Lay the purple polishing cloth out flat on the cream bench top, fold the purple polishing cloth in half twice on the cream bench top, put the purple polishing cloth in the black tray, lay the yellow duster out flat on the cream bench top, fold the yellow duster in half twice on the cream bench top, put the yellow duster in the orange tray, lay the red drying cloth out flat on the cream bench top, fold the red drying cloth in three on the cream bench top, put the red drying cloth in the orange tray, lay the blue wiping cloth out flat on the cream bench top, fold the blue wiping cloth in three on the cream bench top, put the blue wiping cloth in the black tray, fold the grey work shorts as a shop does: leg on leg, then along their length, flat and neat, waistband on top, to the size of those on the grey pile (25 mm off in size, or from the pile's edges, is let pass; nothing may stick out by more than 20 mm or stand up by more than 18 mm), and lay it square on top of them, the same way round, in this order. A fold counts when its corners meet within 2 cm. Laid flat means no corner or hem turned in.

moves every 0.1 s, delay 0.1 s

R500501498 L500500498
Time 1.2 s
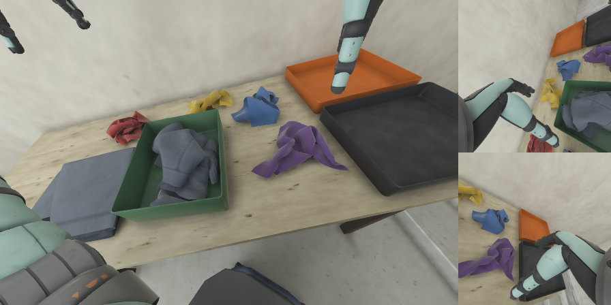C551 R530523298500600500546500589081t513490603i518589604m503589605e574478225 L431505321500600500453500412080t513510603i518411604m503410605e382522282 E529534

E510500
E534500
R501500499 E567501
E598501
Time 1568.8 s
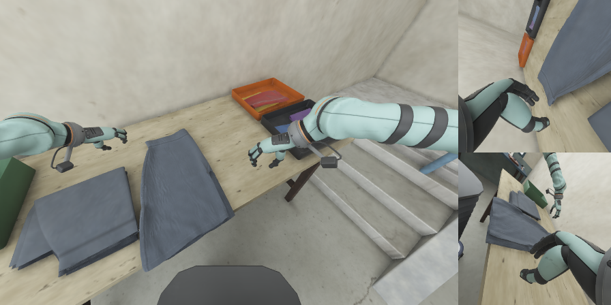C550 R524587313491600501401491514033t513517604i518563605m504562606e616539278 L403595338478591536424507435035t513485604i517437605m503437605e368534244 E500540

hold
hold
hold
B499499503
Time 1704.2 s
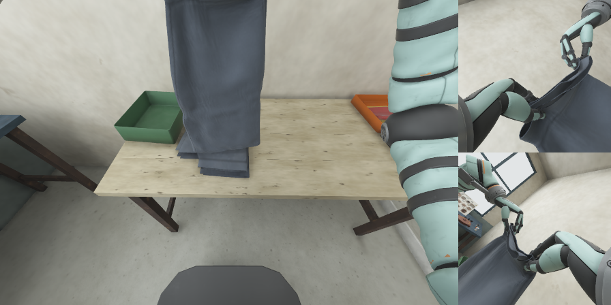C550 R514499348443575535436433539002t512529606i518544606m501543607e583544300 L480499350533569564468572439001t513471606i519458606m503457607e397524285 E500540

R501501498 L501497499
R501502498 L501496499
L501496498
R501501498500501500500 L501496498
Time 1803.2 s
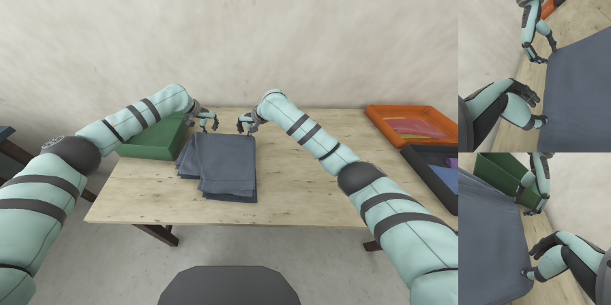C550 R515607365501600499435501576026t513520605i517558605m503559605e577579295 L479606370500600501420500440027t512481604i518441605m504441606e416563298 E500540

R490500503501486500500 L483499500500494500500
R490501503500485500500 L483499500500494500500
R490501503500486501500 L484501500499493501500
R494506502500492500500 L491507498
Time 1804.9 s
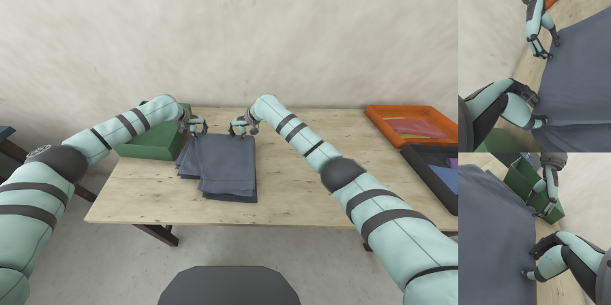C550 R508614368501600500415501553027t513520605i518559605m503559605e568579297 L468613370500600500429500429027t512481604i518441605m504441606e410566294 E500540

R501504499 L500504499
Rt499500499 L500504499
R500503499 L500504499
Ri499500500 L500504499
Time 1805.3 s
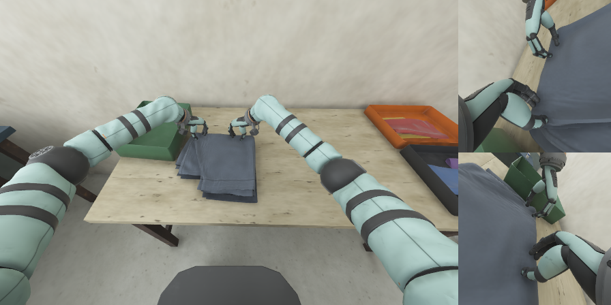C550 R508615368501600500415501553026t513520604i518559605m503559605e568580297 L468615370500600500429500429027t512481604i518441605m504441606e410567294 E500540

R500503499m501500501 L500504499i499500501
Rt500499501 L500504499
R501503499t500502500i500498500 Lt500499500
Rt501508499i500495499m500498499 L500503499
Rt501510498i500493499m500497499 Lt501500500
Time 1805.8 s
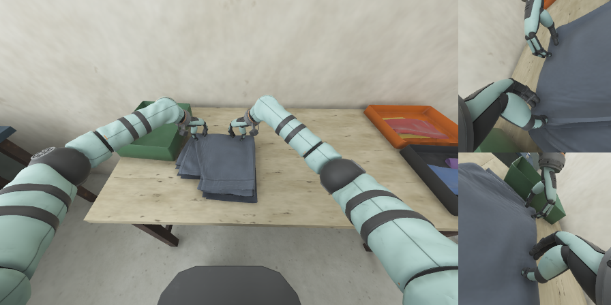C550 R508615368501600500415501553026t512520604i517558605m504558605e568580297 L468616370500600500429500429026t512480604i517441606m504441606e410568295 E500540

Rt501506499i500495499
Rt500502500i500497500 Li500501499
Rt500499501i500499500
R500498499t500498501m500500501 L500497500
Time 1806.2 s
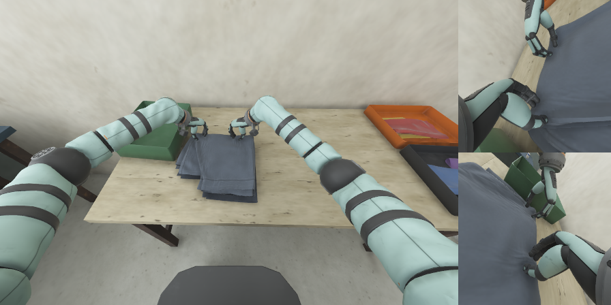C550 R508616368501600500415501553017t513526603i517555605m504556604e568580297 L468616370500600500429500429026t512480604i517441605m504441606e410568295 E500540

R500489498m500499501 L500488500
R500482498 L500480499
R499479498500499501500 L501477499
R499483498t499496500i500503500m500502500 L501482499
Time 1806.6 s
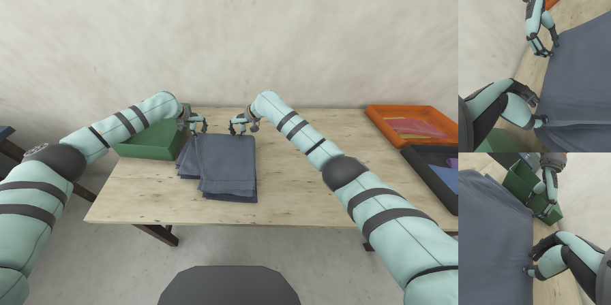C550 R508610367501600500415501553017t513525604i517554605m504555605e569578297 L468609370500600500429500429026t513480604i517442605m504441606e410565294 E500540

Rt499495500i500505500m500504500 L500492499
R501504499 L500504499
hold
hold
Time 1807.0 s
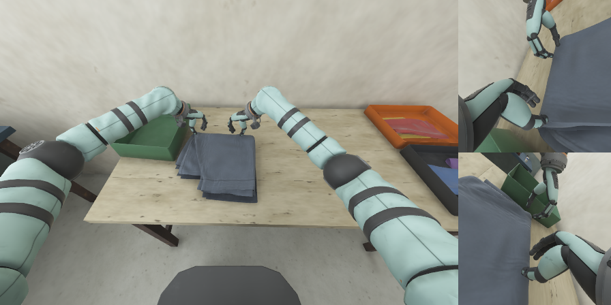C550 R508608367500600500415500553026t513520604i517559605m504559605e569577298 L468607370500600500429500429026t513480604i517442605m504441606e409563295 E500540

R500500499
hold
R500499499 L500500499
R501497499 L500498498
R502496499 L501496498
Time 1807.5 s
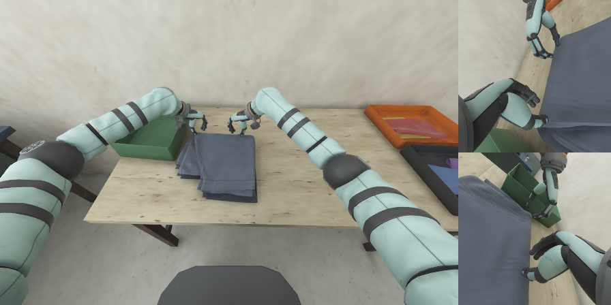C550 R508607368500600500415500553026t512520604i517559605m504559605e569576298 L468607370500600500429500429026t513480604i517442605m504441606e409563295 E500540

R502497499 L501497498501500500500
hold
L500501499
hold
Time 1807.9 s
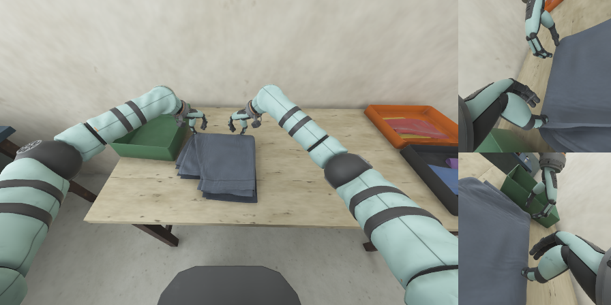C550 R508606368500600500415500553026t512520604i517559605m504559605e569576298 L469606370500600501429500429026t513480604i517442605m504441606e409563295 E500540

hold
R504497496500502499500 L499496495
R508492492500503499500 L498492490
R513488487501504500500 L497487486
R517485483500505500500 L496484482
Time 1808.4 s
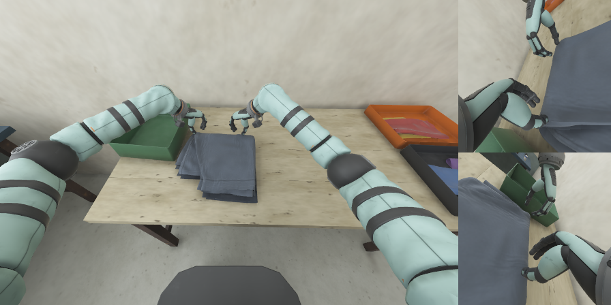C550 R510605366501600500416501555026t512520604i517559605m504559605e572576297 L468604368500600501429500429026t513480604i517442605m504441606e407562294 E500540

R518484482500506500500 L496483480
R518483483500506500500 L495484480
R518483484499506500500 L494484481
R518483483499505500500 L495483481499500499500
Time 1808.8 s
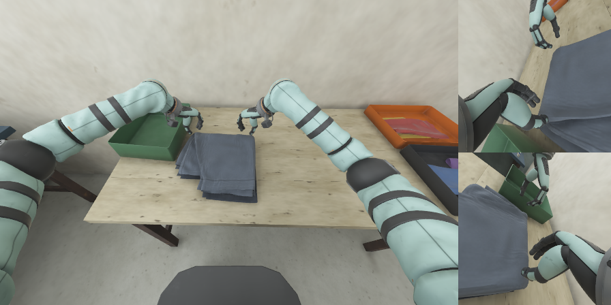C550 R518597359501600501421500562026t512520604i517559605m504559605e583576294 L466597360500600501429501429026t513480604i517442605m504441606e399558290 E500540

R518483483499505500500 L495483481
R517483484499506500500 L495483482499501500500
R514487486500505500500 L497486485
R510492490500503500500 L498491489
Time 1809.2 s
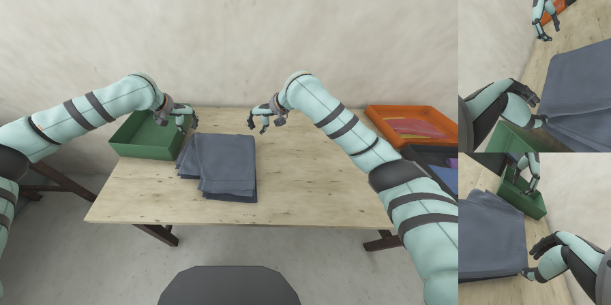C550 R525589352501600501427500569026t512520604i517559605m504559605e593573291 L464589352500600501429501429026t513480604i517442605m504441606e393553286 E500540

R506496495 L499496494
hold
L500501499
hold
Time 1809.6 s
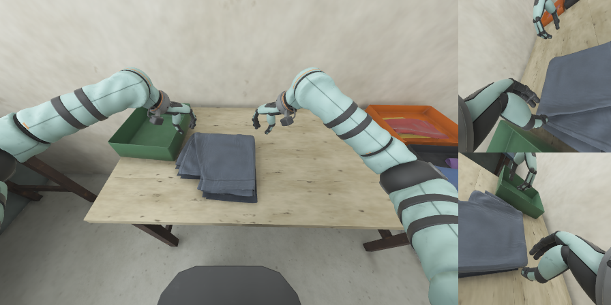C550 R528587350501600501429500570026t512520604i517559605m504559605e596571290 L463587350500600500429500430026t513480604i517442605m504441606e392551285 E500540

R500501499500501500500t500502500i500499500m500497500 L500501499500499500500t500498500i500501500m500503499
R499505501500503500500t500505500i500496500m500495500 L501505502500497500500t500495500i500504500m500506499
R498510505500506500500m500495500 L502510506500494500500m500505500
R497515510500509500500t500504500i500497500m500495500 L503515510500491500500t500496500i500504500m500504500
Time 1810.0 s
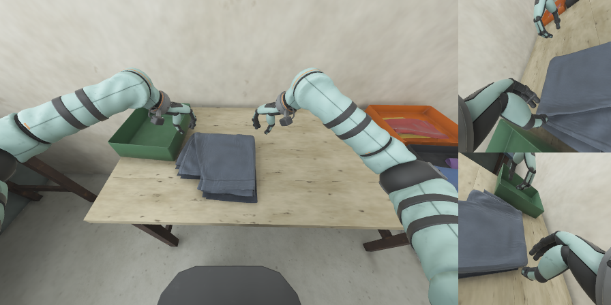C550 R528588350501600500430501572023t513522604i517558605m504557605e596572290 L463587350500600500430500428022t513478604i517443605m504444605e392552286 E500540

R496519512500511500500t500503500i500496500m500496500 L504518513500488500500t500496500i500504500m499503500
R495520513500513500500t500503500 L504520514501487500500t500498500i500502500m499500500
R494520513500513500500i500496500 L503521514501487500500t500496499i500502500m500502500
R495520513501513500500t500504499i500498499m500498499 L503520513501487500500t499499500m500501500
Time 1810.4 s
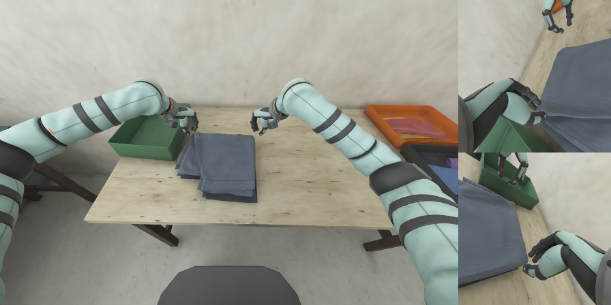C550 R526595356501600499443501582013t513526604i517553605m504551605e592575291 L465595356500600500443500418013t513474604i517448605m503448605e396555288 E500540

R495520512501513500500t500501500i500499500m499500500 L503519512501487500500t500495499i500502500
R495521511501512500500t500504499i500498500m500498500 L504519512501488501500t501488497i500507498m500504499
R495520510501511500500t501510497i500494499m500496499 L504519511500489501500t500498500i500501500m500501500
R497518506500507500500t500498500i500500501m500501500 L503517506501493500500t499504501m500499500
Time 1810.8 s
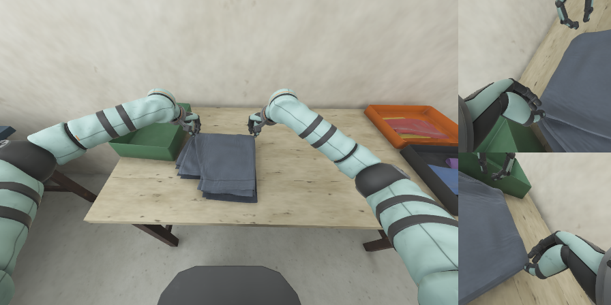C550 R524604362501600499460501592009t513529604i517551605m503550605e586578292 L466604362500600500460500408005t513468603i517451605m503450605e401559291 E500540

R499515501t500495502 L501515501501498500500t499507502i500497501
R500513499i500503501 L500513498
R501512498 L499513498
R501510498 L500511499
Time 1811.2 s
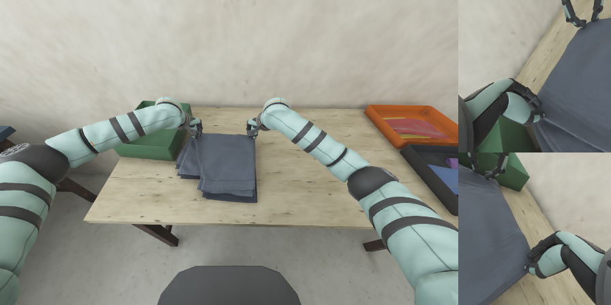C550 R523611363501600499466501594010t513528604i517550606m503551605e584581292 L467610364500600500466500406009t513471604i517450605m503449605e403563292 E500540

R500507499 L500508500
R500504499
R500502499
hold
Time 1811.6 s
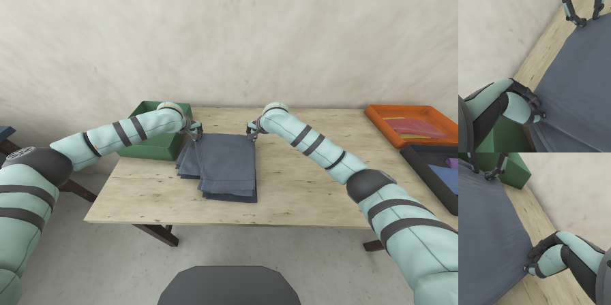C550 R523614363501600499466501594011t513527605i517550605m503551605e584583291 L467614364500600500466500406010t513472605i517450605m503449605e404565292 E500540

Rm500500501
R500502499t500501499 L500501499t500501500
R500503499i501501500 L500503499
R500505499 L500506499
R500505499 L500507499
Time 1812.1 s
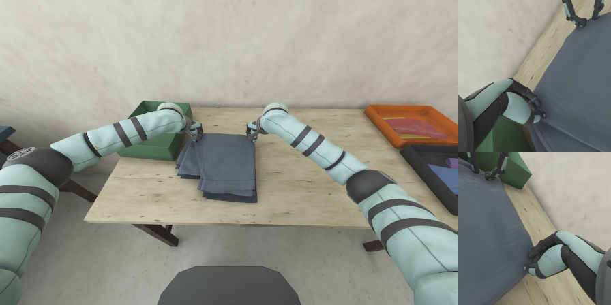C550 R523615363501600499466501594009t513528604i518550605m503550605e584583291 L467614364500600500466500406010t513472604i517450605m503449605e404565292 E500540

R500504500m500502501 L500506499
R500504500m500503501 L500506499
R500505500i500502500 L500506500
R500505500t500499500 Lm500500501
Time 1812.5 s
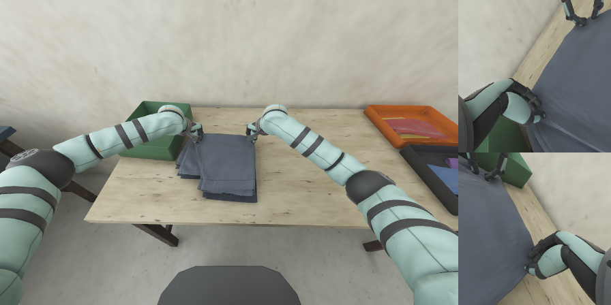C550 R523616364501600499466501594009t513528604i518550605m503550605e584583291 L467616364500600501466501406010t513472604i517450605m503449605e404566292 E500540

R500505500t500499501m500503501 L500506499i501499501
R500505500 L500507499
R500505500 Lm500499501
R500506500500500500500i499502501
Rt501498500
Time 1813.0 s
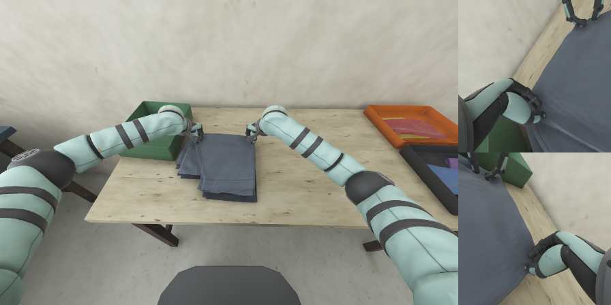C550 R523616364501600499466501594009t512529604i518550605m504551605e583584291 L467616365500600501466501406010t513472604i518450605m503450605e404566292 E500540

R500506500t501497501 Li500498500
R501507500 Lm500498500
Ri500503502 Lm500498501
Rm500503501
R501507500
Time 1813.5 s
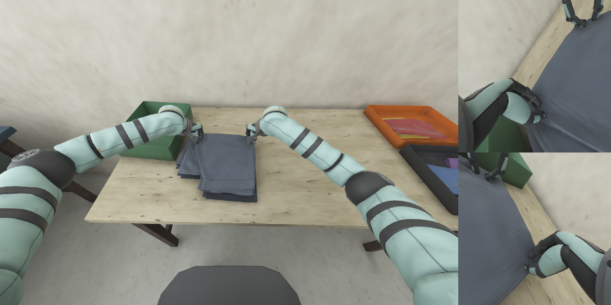C550 R523616364500600500466500594009t512529605i517550605m503551605e584584291 L467616365500600501466501406010t513472604i518449605m503449605e404566293 E500540

Rt502497500i501503501 L500508500
Ri501504501 Lm501498501
L500507499t500502501i500498501
Rt502496501
Lm500498501
hold
Ri501505501 Li501498501
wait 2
R500500500i500505501 L500500500m499498501
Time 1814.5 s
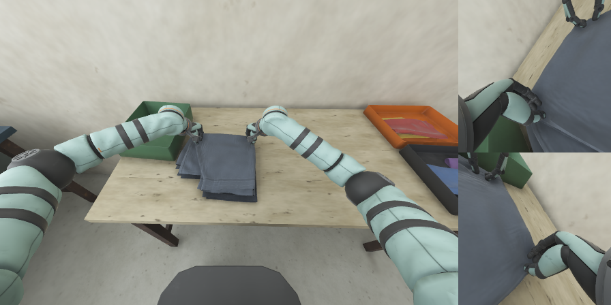C550 R523616364500600500466500594010t513528604i518550605m504551605e584584291 L467616365500600501466501406010t513472605i518449605m504449605e404566293 E500540

R500493500 L500493500
R500488501i500505501 L500488501
R500484500m500501500 L500484500t500501500i500499500
R500483499t499501500i500499500 L500484498499500500500t500499499i499501499m500501499
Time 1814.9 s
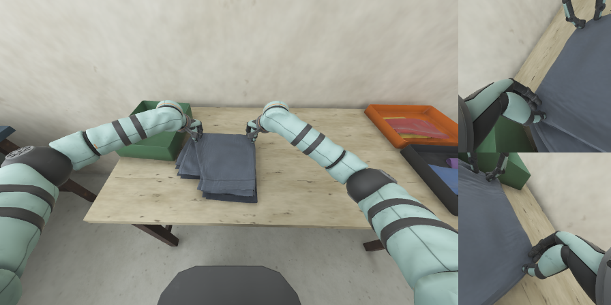C550 R523612363501600499466501594016t514525605i518555606m504553606e584582291 L467612364500600500466500406013t513473605i518448606m503448606e404564291 E500540

R500485499t499503499i500497499m500498499 L500486499
R500492499i500496499 L500492500
Rt499502500
hold
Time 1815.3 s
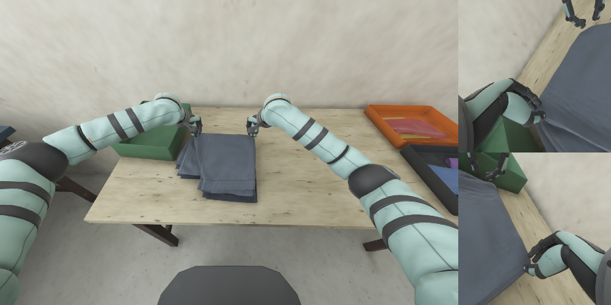C550 R523607364501600499466501594011t513527604i518552605m504551605e584580293 L467607364500600499466499406011t513472604i518449605m503449605e404561292 E500540

hold
R501496496500496500500 L499496495500503500500
R503490492500493500500 L498491491500507500500
R504484488500490500500 L497485487501510500500
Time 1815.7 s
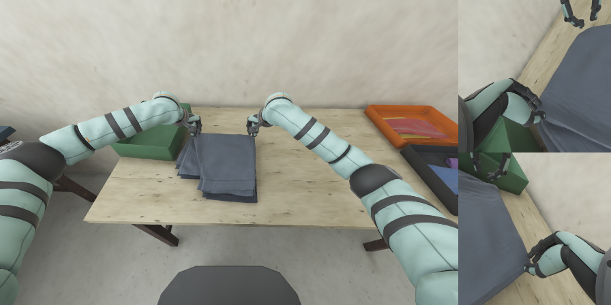C550 R523606363501600499462501593011t513528605i518551605m504551605e585579292 L466605363500600499463499407011t513472604i517449605m503449605e403561292 E500540

R505481485500487500500 L496481484501513500500
R506479484500486500500 L497479483500514500500
R506479484500486500500 L497478483499514499500
R506479484499485500500 L497478482499514499500
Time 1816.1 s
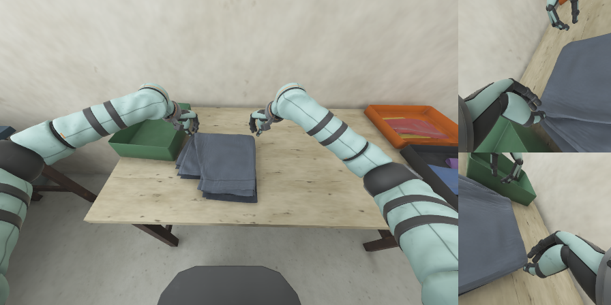C550 R526597357501600500445500584010t513528605i518551605m504551605e591576291 L465597357500600501445500416011t513472604i517449605m503449605e397557289 E500540

R505479485499486500500 L497478483500514500500
R504483487500489500500 L497482486500512500500
R504488491500492501500 L498488491500508500500
R502494495 L499494495500504500500
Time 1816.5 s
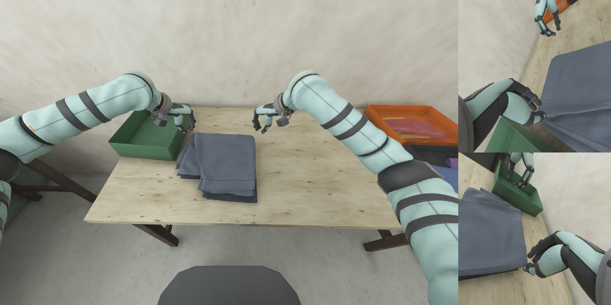C550 R528588351501600501431500572010t513528605i518551605m504551605e596572291 L463588350500600501431501428011t513472604i517449605m503449605e392552286 E500540

R501499498499498500500 L500499498
hold
hold
L500503498500497500500t500504500i500496500m500497500
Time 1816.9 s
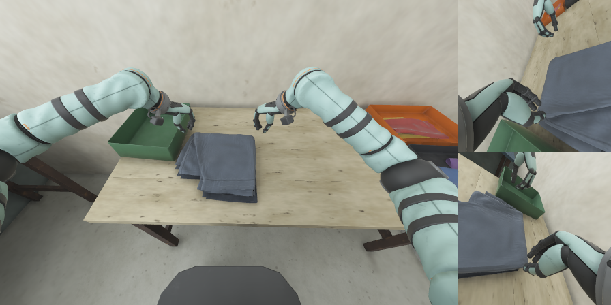C550 R528587350500600500428501570010t513528605i518551605m504551605e596571290 L463587350500600501429501429011t513472604i517449605m503449605e391552285 E500540

L500506497500493500500t500509500i500491500m500491500
L499510495500489500500t500514500i500486500m500486500
L497513494500487500500t500517500i500484500m500483500
L497513494500486500500t500514500i500487500m500487500
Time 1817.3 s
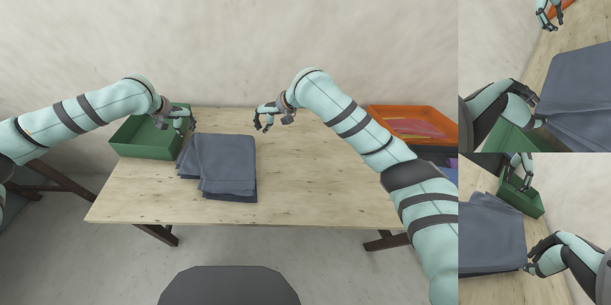C550 R528587350500600500428501570010t513528605i518551605m504551605e596571290 L463590349500600501439501421033t513483604i518438605m503438605e391552284 E500540

L499513495500485500500
L500513494500485500500
L499514494499485500500
L499514494499485500500
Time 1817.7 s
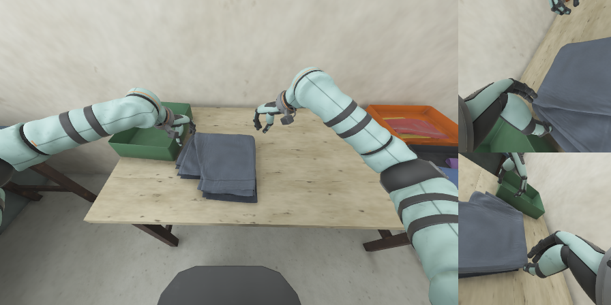C550 R528587350500600500428501570010t513528605i518551605m504551605e596571290 L462596347500600500458500409054t513494604i518428605m503428605e390553284 E500540

L499513493500485500500
L499513493500485500500
L499513494500485500500
L498513495500485501500
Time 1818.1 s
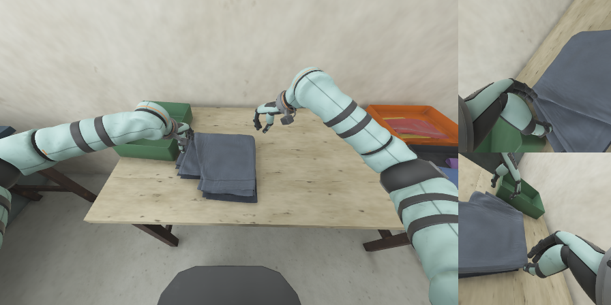C550 R528587350500600500428501570010t513528605i518551605m504551605e596571290 L462601344501600500481500402054t513494604i518427605m503427605e391555284 E500540

L498513495500486501500
L499513495500489500500
L499512496500493500500
L500513497500497500500
